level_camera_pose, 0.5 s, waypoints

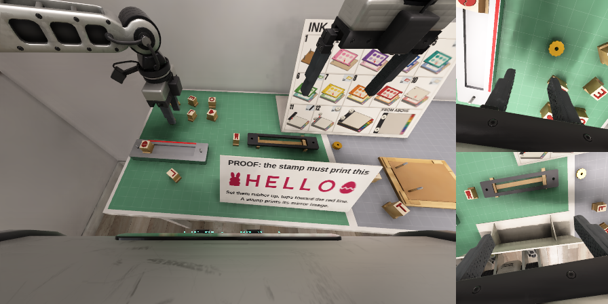R 202 174 241, 0 100 0, 100 0 0, 110. L -166 338 341, 0 100 -1, 6 1 100, 46. Base. Head 0 59. Camera 419, 0 86 52, 100 0 0
R551544310500600500600500500110 L458584335500600499506501600046 B500500500 E500500

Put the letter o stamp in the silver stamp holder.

L484589366500600500503500600046
